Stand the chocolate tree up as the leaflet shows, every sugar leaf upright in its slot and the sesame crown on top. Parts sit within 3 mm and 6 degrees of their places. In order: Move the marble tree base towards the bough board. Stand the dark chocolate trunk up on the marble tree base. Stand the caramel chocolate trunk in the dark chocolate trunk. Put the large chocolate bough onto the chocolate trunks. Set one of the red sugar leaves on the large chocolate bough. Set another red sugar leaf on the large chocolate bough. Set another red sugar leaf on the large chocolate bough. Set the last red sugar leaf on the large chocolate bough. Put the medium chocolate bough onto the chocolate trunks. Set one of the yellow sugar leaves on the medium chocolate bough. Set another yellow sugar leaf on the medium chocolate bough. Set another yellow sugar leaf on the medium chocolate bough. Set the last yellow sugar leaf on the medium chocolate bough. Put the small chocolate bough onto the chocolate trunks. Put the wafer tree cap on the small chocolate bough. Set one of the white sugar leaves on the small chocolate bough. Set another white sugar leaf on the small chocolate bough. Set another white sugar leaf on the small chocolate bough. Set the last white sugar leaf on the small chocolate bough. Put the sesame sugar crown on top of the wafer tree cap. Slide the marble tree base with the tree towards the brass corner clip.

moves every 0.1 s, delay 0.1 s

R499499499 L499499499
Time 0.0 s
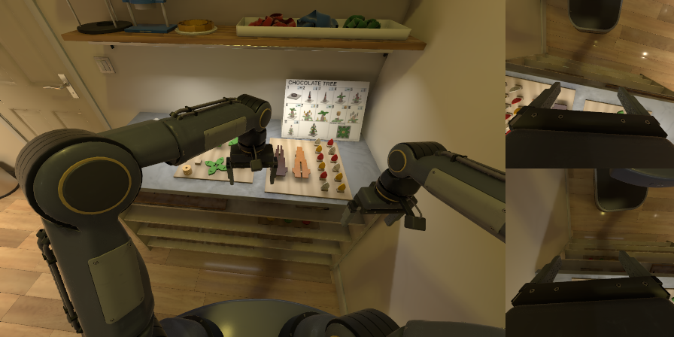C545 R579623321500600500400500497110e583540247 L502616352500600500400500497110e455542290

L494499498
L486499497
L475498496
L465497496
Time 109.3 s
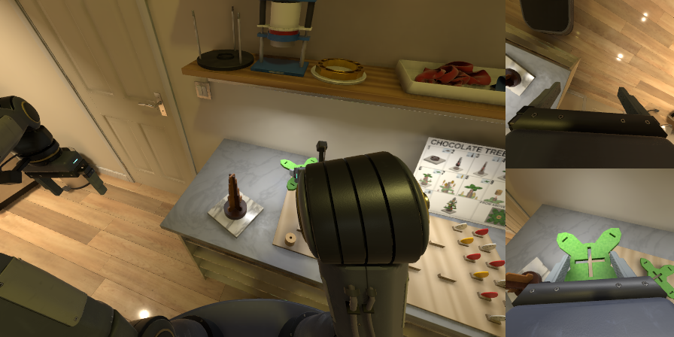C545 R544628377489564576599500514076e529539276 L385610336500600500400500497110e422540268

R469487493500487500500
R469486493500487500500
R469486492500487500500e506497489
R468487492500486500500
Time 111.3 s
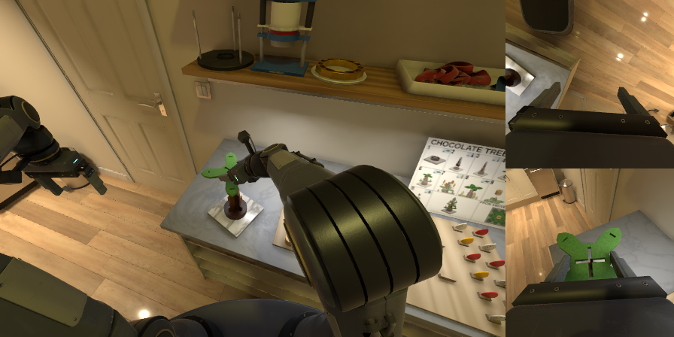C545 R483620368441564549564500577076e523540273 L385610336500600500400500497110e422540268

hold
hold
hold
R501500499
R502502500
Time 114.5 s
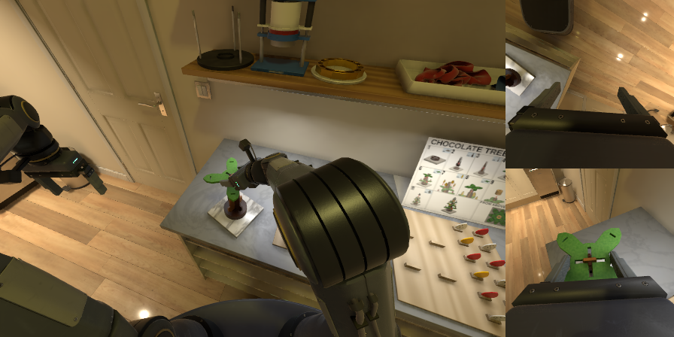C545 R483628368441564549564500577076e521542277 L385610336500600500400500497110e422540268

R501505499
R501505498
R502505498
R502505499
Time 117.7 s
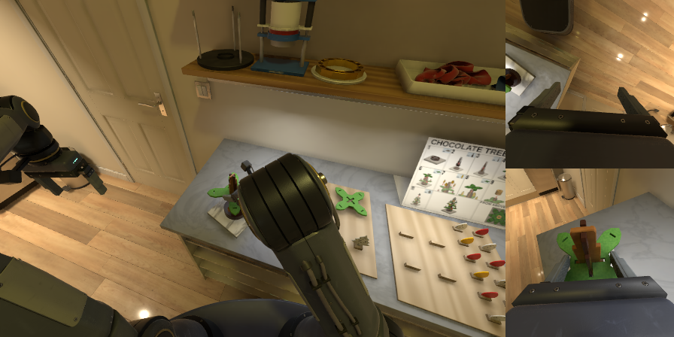C545 R483648368440564549564501577076e512551288 L385610336500600500400500497110e422540268

R501504498
R501505498
R501505499
R501505499
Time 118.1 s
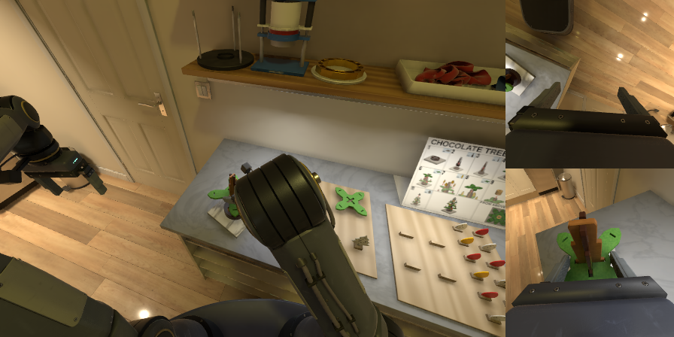C545 R483650368440564549564501577076e511553290 L385610336500600500400500497110e422540268

R501505499
R501505498
R501505499
R501504499
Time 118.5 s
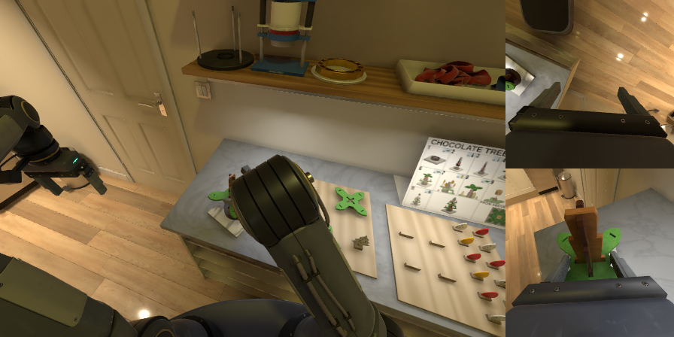C545 R483653368440564549564501577076e510554291 L385610336500600500400500497110e422540268

R501504499
R501504498
R501505498
R501505499
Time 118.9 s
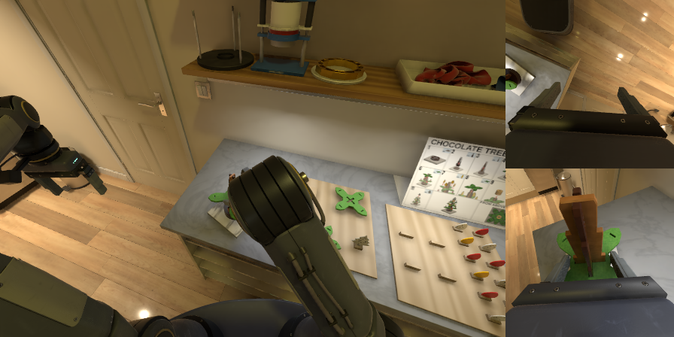C545 R483655368440564549564501577076e508556292 L385610336500600500400500497110e422540268

R501504499
R501502499
hold
hold
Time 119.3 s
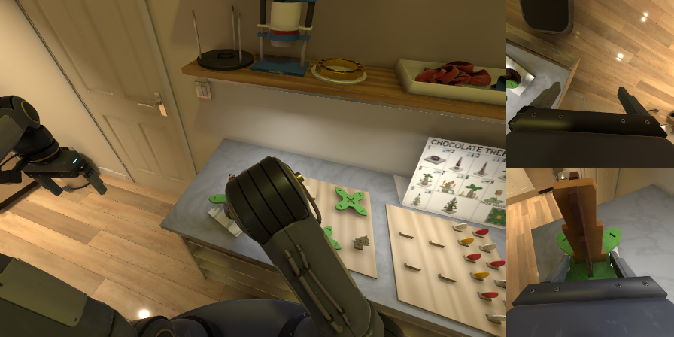C545 R483657368440564549564501577076e508557293 L385610336500600500400500497110e422540268

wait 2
R501500499
R501501499
R501502499e495504501
R502502499
R502503499
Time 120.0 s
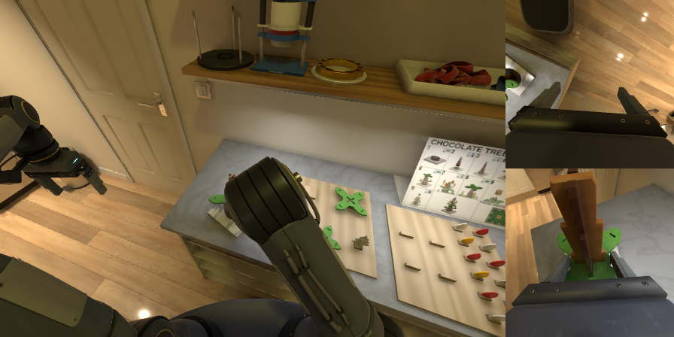C545 R483658368440564549564501577076e506558293 L385610336500600500400500497110e422540268

R502504499
R501499499500500500500
hold
hold
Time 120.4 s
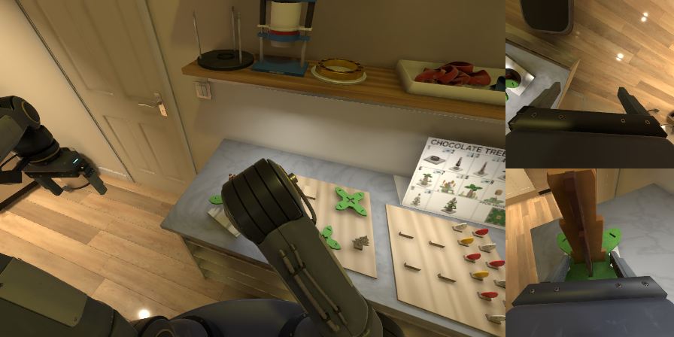C545 R483658368440563549564501577076e506558294 L385610336500600500400500497110e422540268

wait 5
R502499499
hold
hold
hold
R501499499500500499500
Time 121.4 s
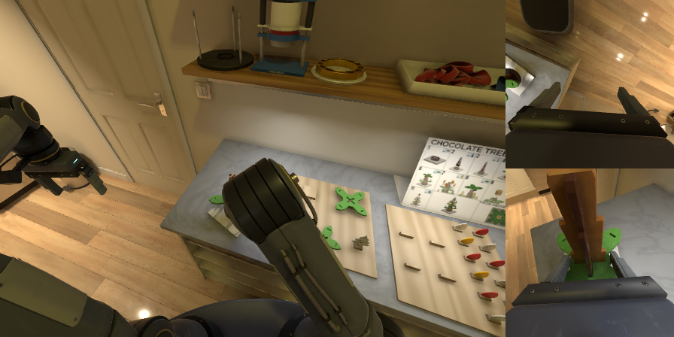C545 R483658368440563549564501577076e507558294 L385610336500600500400500497110e422540268

hold
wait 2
R501498499
hold
hold
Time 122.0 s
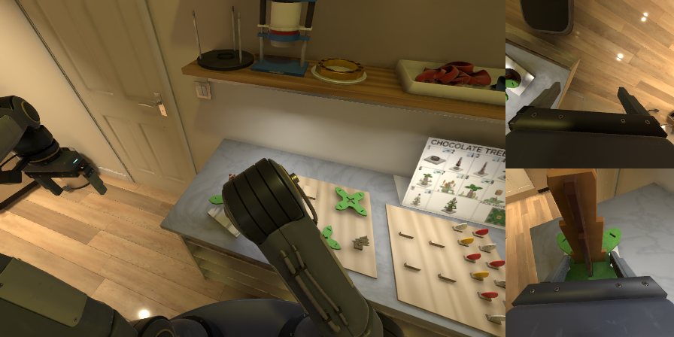C545 R483658368441564549564500577076e507558293 L385610336500600500400500497110e422540268

R500499499
R500500499
hold
R501501498
hold
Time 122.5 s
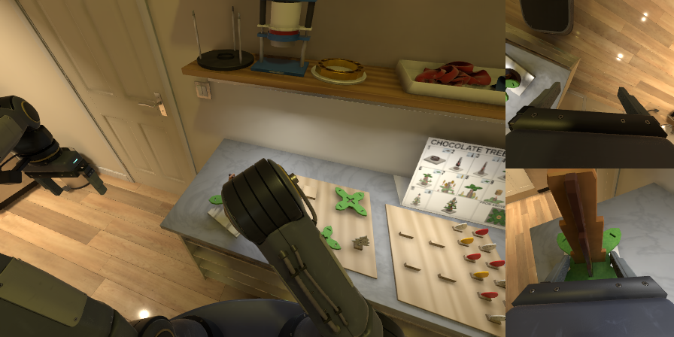C545 R483658368441564549564500577076e506558294 L385610336500600500400500497110e422540268

R501502499
R501503499
R501504499
hold
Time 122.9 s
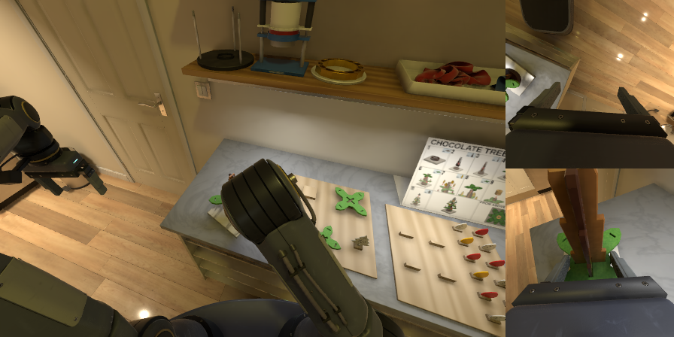C545 R483658368440563549564500577076e506558294 L385610336500600500400500497110e422540268

R501499499500500500500
hold
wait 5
R501500498
R501502498
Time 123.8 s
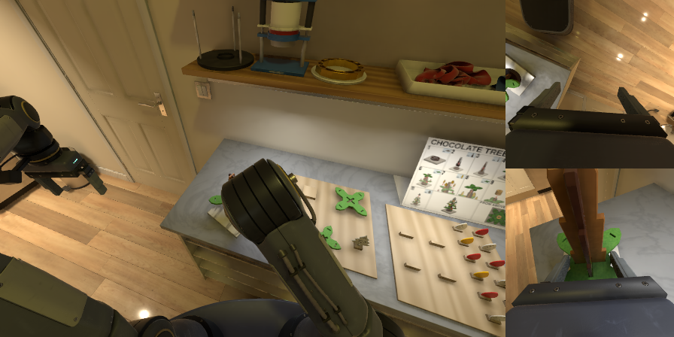C545 R483659368440564549564500577076e506558294 L385610336500600500400500497110e422540268

R501504498
R501506498499500500500
R501505498
hold
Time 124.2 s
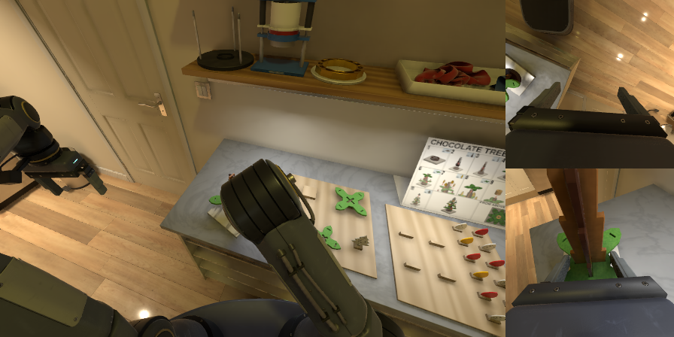C545 R483659368440563550564500577076e506559295 L385610336500600500400500497110e422540268

hold
hold
R501504498
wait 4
R501504498
hold
hold
hold
R501505498
hold
R501504498
hold
hold
R501500499500500500500
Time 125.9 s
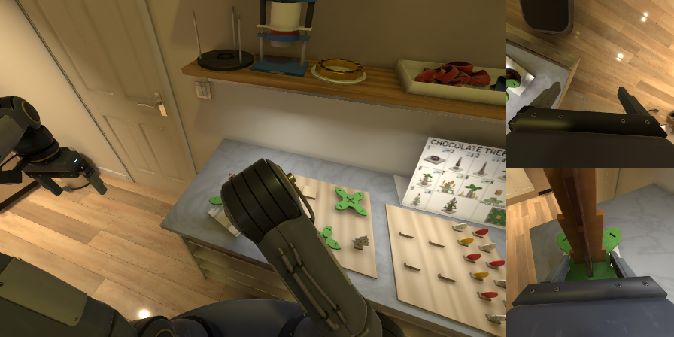C545 R483659368440563549564500577076e506559295 L385610337500600500400500497110e422540269

R501501498499500499500
hold
R501502498
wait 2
R501499499500500500500
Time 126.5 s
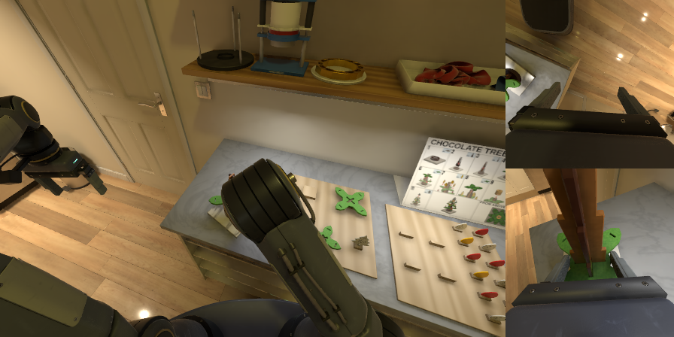C545 R483659368440563549564500577076e506559294 L385610336500600500400500497110e422540268

hold
hold
hold
R501499499500500500514
R501499499500500500506
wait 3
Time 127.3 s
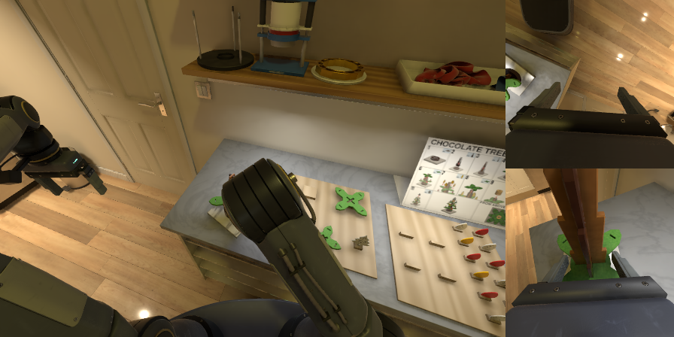C545 R483659368440564549564500577083e506559294 L385610336500600500400500497110e422540268

hold
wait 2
R506496494
R512490489
R520481483
